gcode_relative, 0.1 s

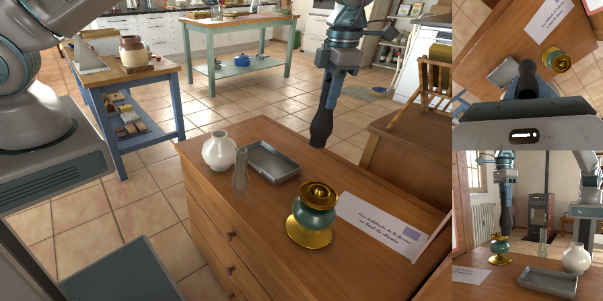R 620 -358 304, 0 1 -100, -64 -76 0, 34. Camera 95 -625 533, 51 64 -57, 77 -63 -1

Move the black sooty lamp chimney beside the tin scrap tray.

G91 G1 X4.7 Y3.6 Z-11.5 A0.0 B0.0 C0.0 S27.7
